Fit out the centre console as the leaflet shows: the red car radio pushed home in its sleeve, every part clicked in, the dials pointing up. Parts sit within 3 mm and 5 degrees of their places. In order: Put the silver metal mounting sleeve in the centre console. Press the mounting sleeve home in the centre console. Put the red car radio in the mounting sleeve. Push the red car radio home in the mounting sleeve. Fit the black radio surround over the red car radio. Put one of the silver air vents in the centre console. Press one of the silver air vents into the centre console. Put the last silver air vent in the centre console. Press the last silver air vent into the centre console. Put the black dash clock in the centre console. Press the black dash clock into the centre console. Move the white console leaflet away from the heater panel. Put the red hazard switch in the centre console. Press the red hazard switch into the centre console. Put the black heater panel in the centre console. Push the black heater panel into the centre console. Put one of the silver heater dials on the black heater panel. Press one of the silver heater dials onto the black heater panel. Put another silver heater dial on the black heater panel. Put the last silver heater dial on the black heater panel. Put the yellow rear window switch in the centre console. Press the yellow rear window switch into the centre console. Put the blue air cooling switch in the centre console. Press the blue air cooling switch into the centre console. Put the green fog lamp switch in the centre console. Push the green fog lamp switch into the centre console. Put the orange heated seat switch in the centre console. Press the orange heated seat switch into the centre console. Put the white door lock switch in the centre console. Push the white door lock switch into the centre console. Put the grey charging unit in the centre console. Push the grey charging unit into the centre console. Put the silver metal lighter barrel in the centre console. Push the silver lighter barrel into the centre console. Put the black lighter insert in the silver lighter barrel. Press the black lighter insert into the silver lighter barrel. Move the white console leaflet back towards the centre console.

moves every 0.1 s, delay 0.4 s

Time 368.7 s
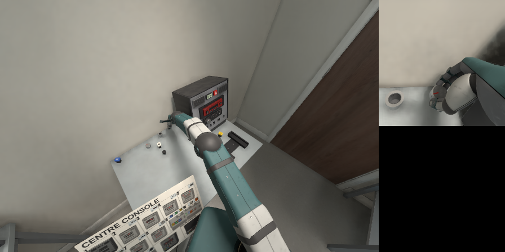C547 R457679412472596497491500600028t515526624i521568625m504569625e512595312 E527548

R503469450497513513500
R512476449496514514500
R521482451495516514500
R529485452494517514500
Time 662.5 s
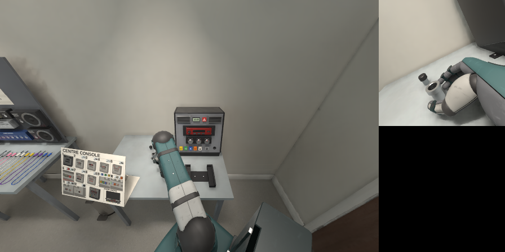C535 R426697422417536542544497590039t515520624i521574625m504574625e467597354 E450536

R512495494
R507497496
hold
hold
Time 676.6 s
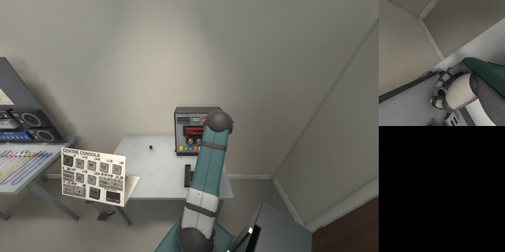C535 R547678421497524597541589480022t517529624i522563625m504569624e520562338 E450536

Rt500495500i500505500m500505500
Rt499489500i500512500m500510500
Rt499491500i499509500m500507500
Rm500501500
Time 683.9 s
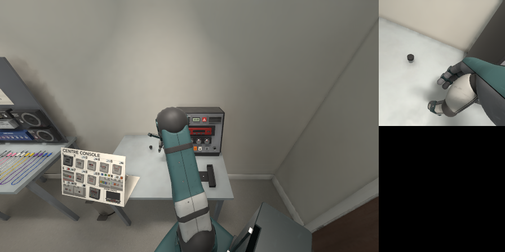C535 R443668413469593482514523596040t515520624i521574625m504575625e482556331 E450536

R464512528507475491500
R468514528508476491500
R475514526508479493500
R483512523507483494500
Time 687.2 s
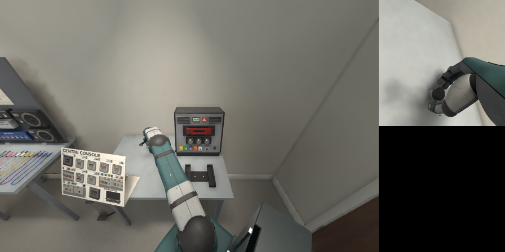C535 R412694444518598501436511576040t515520624i521574625m504575625e462601353 E450536

R500494500t501508498i500495498m500498499
R500488500t501516495i499491496m500496497
R501482500t502519494i499487496m500493497
R501478500t501511497i500493498m500496499
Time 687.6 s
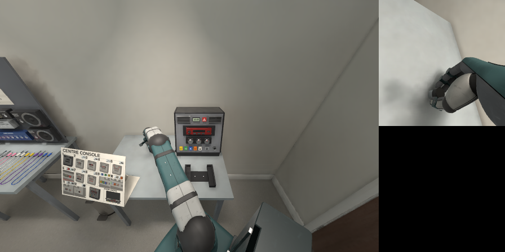C535 R412693443518598501436511576021t515528624i521564626m504565626e462600353 E450536

R500474500t501511497i500492498m501496499
R499474500
R499484500
R500495500
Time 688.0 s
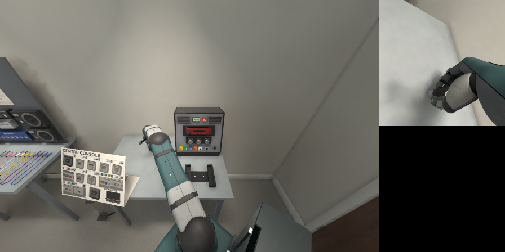C535 R412688443518598501436511576018t515531623i521563625m504565625e462597352 E450536

hold
hold
R506492483503505505500
R512485465505510510500
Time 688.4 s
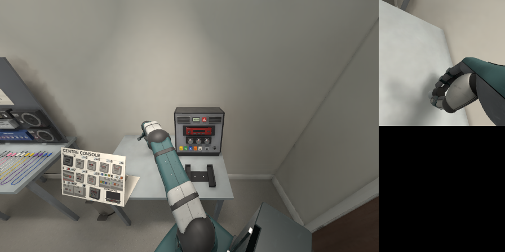C535 R412680443517598501436511576019t515530624i521563625m504565625e463592351 E450536

R525482454506513513500t501513496m500495498
R536487454505514513500t501515496i499490497m500494498
R547495459504516513500t502517495i499489497
R554500464504517513500t502517494i499488496m500493497
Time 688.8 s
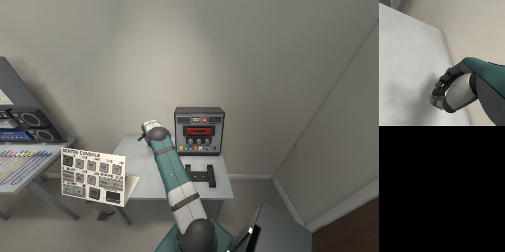C535 R414678438513599503439505579019t515530624i521563625m504565625e464587348 E450536

R558503470504517512500
R561504475505517511500
R562503481506518511500
R563502485507518510500
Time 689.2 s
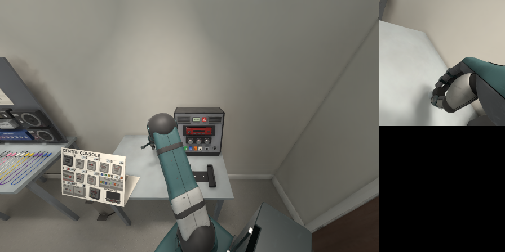C535 R429673421494599511458488590018t515531624i521563625m504565625e473563336 E450536

R564502487508518510500
R565502488509518509500
R565500490511518508500
R564499491513517508500
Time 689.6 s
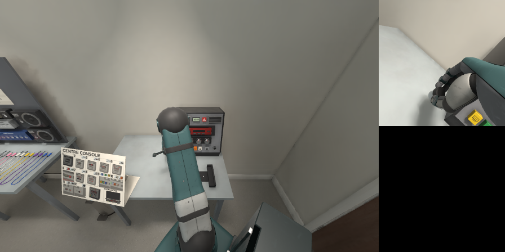C535 R453673411481595523485474595017t515531623i521563625m504565625e483555331 E450536

R564497493514517507500
R564495494515517506500
R565496494516517505500
R565498494516517503500
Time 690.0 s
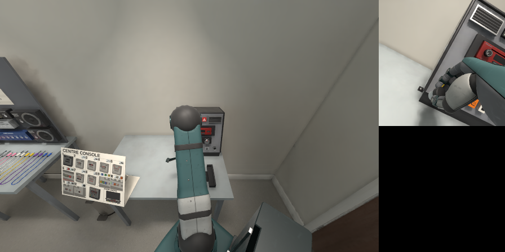C535 R479672407476587542514460591017t516531623i521563625m504565625e493554332 E450536

R564500496517516502500
R563501497519515501500
R561507501519514500500
R559513504518513498500
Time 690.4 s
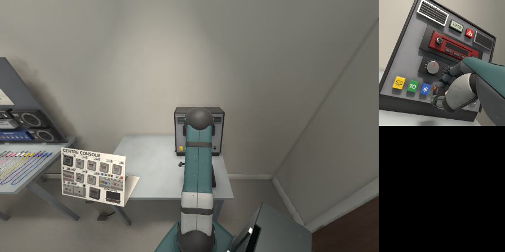C535 R504669404482573566538444573017t516531623i521562625m504565625e504559338 E450536

R549516507515510498500
R536515507511507498500t500517495
R524512508507504499500
R515509510504502499500
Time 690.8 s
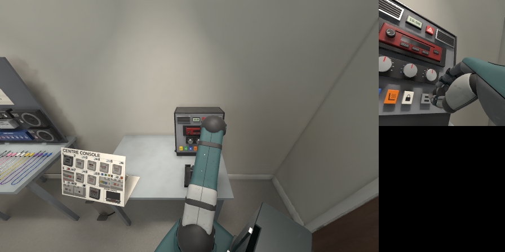C535 R529669405496553585552429547017t516531623i521562625m504565625e519572347 E450536

R508506510
R503504508
R501502506
R501501504500500500500
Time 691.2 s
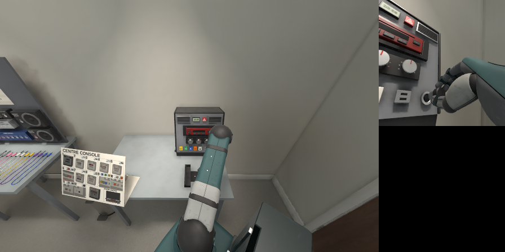C535 R543674408505540592554422531017t515531623i521562625m504565625e529587353 E450536

R500501502
hold
R500500500
hold
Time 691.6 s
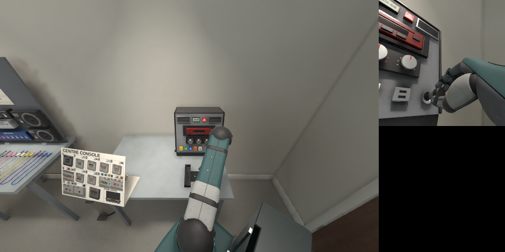C535 R544675412505539592553421531017t515531624i521562625m504565625e529590354 E450536

hold
R500500502498500500500
R500500503496500501500
R500499504495500501500
R499499504495500500500
R499500505496500500500
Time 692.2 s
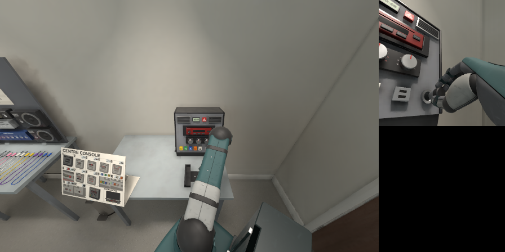C535 R544675412505539592553421531017t515531624i521562625m504565625e529590354 E450536

R500500505497500501500
R500500505498500501500
R500501504
R500500503
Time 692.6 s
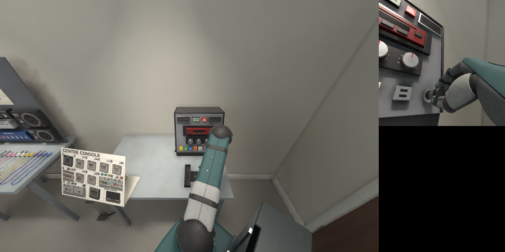C535 R544676413504545589554424536017t515531624i521562625m504565625e529587353 E450536

R500499503
R499498503500500500500
R499498502t502517494i499490496
R499498502
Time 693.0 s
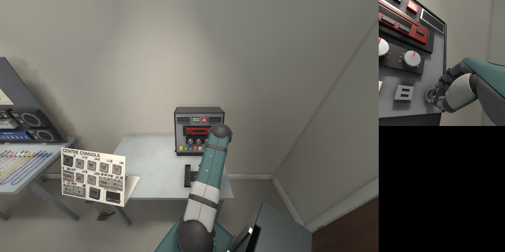C535 R544676415504548588554425538017t515531624i521562625m504565625e528585352 E450536

R500499502501500500500
R500500502503500500500
R500501501504500500500
R500502501504500500500
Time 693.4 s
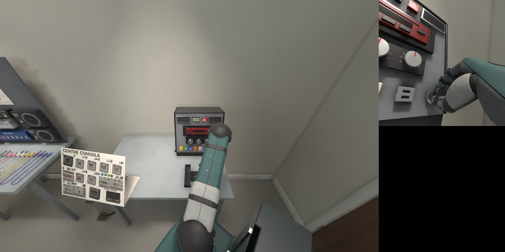C535 R544675416503548588554425539017t514531624i521562625m504565625e528585352 E450536

R500502502504500500500
R500503503504500500500
R500504505504500500500
R500504506503499500500
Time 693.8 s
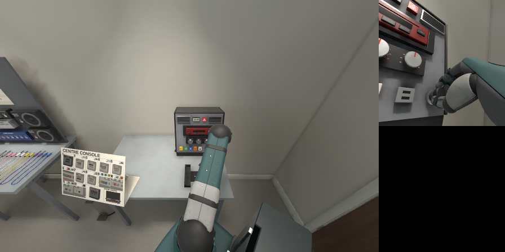C535 R544676417503545589554424537017t514531623i521562624m504565625e528587353 E450536

R500503505503500500500
R500502503
hold
R500501500500500500500
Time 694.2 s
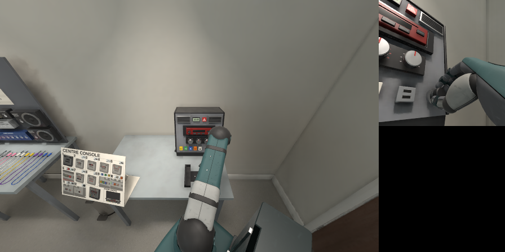C535 R544677418503540591554422533017t515531623i521562624m504565625e528591355 E450536

R500500500
Rt502515496i500492498m501494498
Rt501506498i500497499m500497499
Rt500499500i500501500m500501500
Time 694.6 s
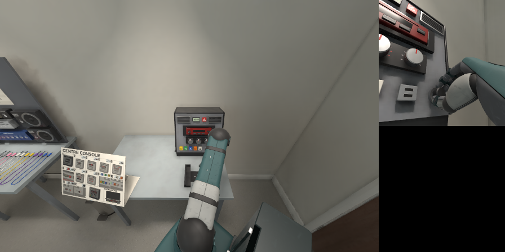C535 R544677420502538593554421531017t515531623i521562624m504565625e528593356 E450536

Rt500497500i500503500m500503500
Rt500496500i500504500m500505500
Rt500492500i500508500m500507500
Rm500505500
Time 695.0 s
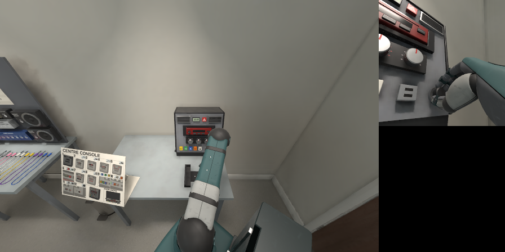C535 R544677420502538593554421531018t515531623i521563625m504565625e528593356 E450536

Rt500495501i500505501
hold
R499499495
R499497489500501500500
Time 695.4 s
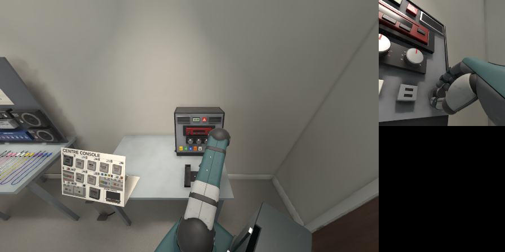C535 R544677420502538593554421531028t515526624i521567625m504570625e528593356 E450536

R500495485
R500495485500501500500
R500497491
R500498497
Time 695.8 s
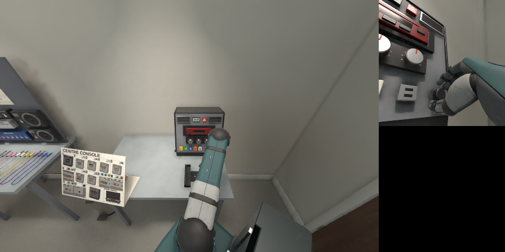C535 R544677419502538593554421531037t515521624i521573626m504573625e528593355 E450536

hold
hold
R500502499t500505500i500496500m501497501
R501504499t500506500i500494500m501496501
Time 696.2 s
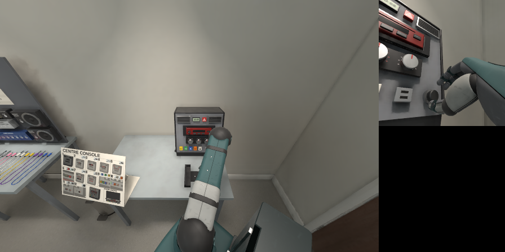C535 R544676414504538592554421530037t515521624i521572626m504573625e529591354 E450536

R501505499t500506500i500494500m500495500
R501505500t500505500i500494500m500494500
R501505502t500505500i500494500m500494500
R501504505t500505500i500494500m500495500
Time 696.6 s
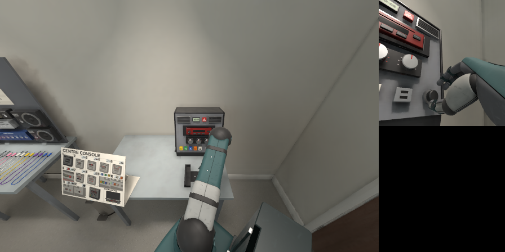C535 R544676413504538592554421530033t515523625i521570626m504572625e529591354 E450536

R500503507t500504500i500494500m500494500
R500502507t500505500i500494500m500494500
R500501506t500505500m500494500
R500502507t500501499i500498499m500499499
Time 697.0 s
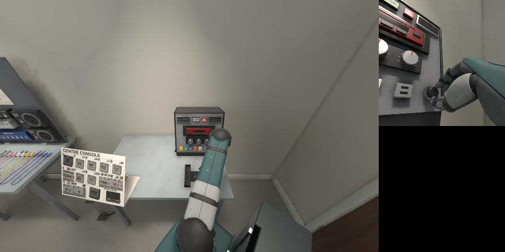C535 R544678414504538592554421530019t515530625i521563626m504565626e530593355 E450536

R499504508t501506498i500495498m500497499
R498504508499499500500t501511496i500492497m500496498
R498504508t502516495i499489496m500494498
Rt501516494i499488495m500495497
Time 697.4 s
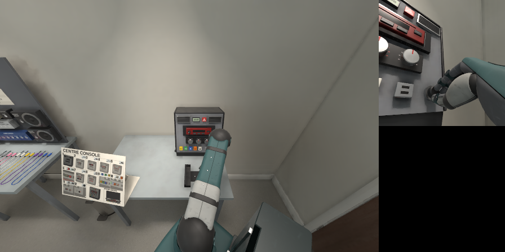C534 R545678416504537593554421530007t515535625i521557626m504558626e529594356 E450536

R499504506t501512495i499491497m500497499
Rt502510496i500492497
Rt502507497i500493498m500500501
R499503502499500500500t500493503i501504502m500504502
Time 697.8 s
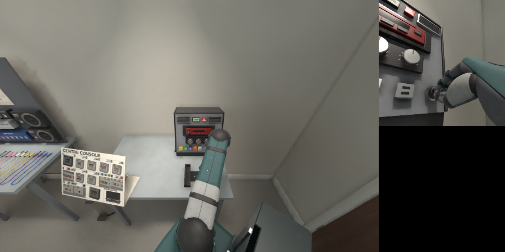C534 R544678417503537593554421530000t515543622i521552623m504553623e529594356 E450536

R499501497t500493503i501505502
R499499493
R501497490500501500500i500504501
R501497492i500501500
Ri500499500
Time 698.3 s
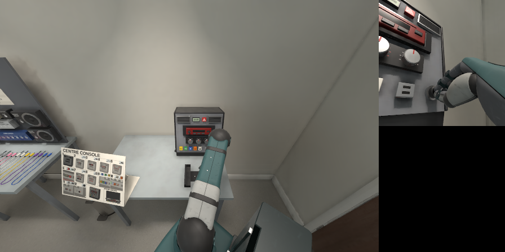C534 R544678416503537593554421530000t515542623i521554625m504554624e529594356 E450536

hold
hold
hold
R500498491500501500500t500494500i500505500m500506501
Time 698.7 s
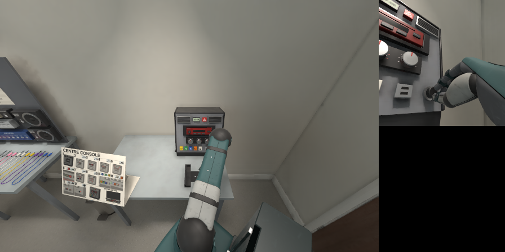C535 R544678413504537593554421530004t515538624i521558626m504556625e530593355 E450536

R500494483499501501500t500482500i500517500m500516500
R500491483497501503500i500517500m500516500
R499488489494500505500m500512500
R494483496488499508500
R487478500484497512500
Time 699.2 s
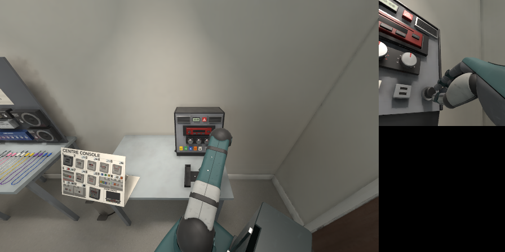C535 R544677410504538593555422529010t515535625i521559626m504559625e530593355 E450536

R476474502481495514500
R466472502479494514500
R456472501479492513500
R449473500479491512500
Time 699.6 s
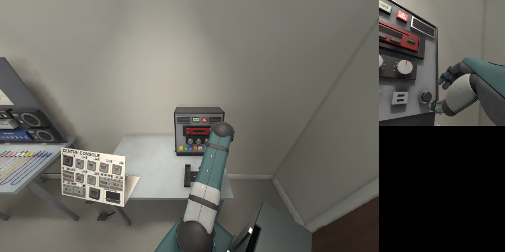C535 R542671406500549587562432539039t515520624i521574626m504574625e529582350 E450536

R446475499480490510500
R445476499481490509500
R445477500481491508500
R444476501481491508500
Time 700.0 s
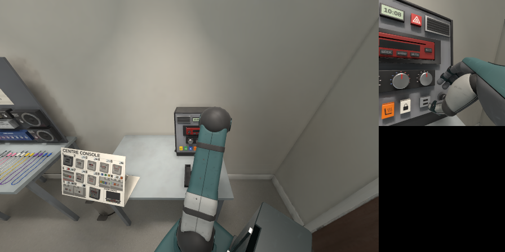C535 R527661407480570569568459561040t515520624i521574626m504574625e516555332 E450536

R443475502481491507500
R444474502481492506500
R445474504481493504500
R445473507480493503500
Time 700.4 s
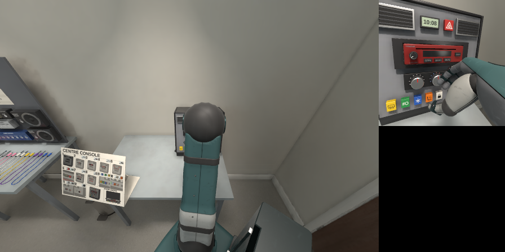C535 R504651405463582544562487577040t515520624i521574626m504574625e504542311 E450536

R446473512479494501500
R450474514479494500500
R467484510487496499500
R485494504495499500500
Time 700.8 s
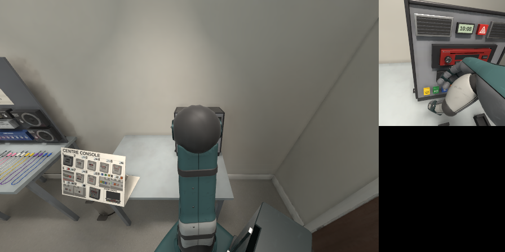C535 R481641405453587516553514583040t515520624i521574626m504574625e499539301 E450536

hold
hold
hold
R499501501
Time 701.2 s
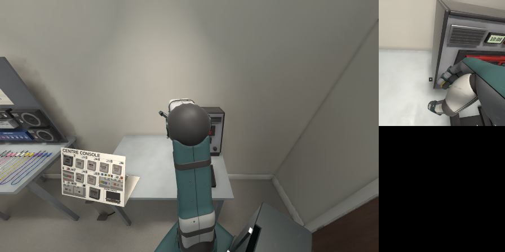C535 R466632408453588492548533581040t515520624i521574626m504574625e495541307 E450536

R499501501
R499501502
R499501501
hold
R500500500
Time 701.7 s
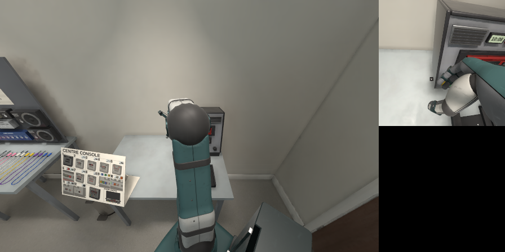C535 R465632408453588492548533581040t515520624i521574626m504574625e495541308 E450536

hold
B504500505
B515500519
B530501540
R497502501 B542503562
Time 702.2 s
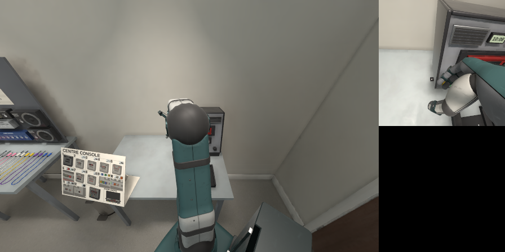C535 R464632408453588492548533581040t515520624i521574626m504574625e495541308 E450536

R496501501 B546504571
R499499499500499500500 B544504566
B535503553
R502500499500500500500 B521502534
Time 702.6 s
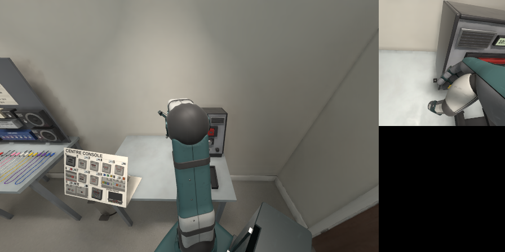C534 R464632409452588492548533581040t515520624i521574626m504574625e494541309 E450536

hold
R504498499
hold
hold
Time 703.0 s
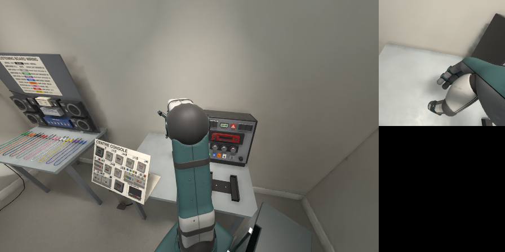C535 R464633408453588492548533581040t515520624i521574626m504574625e495541308 E450536

hold
hold
hold
hold
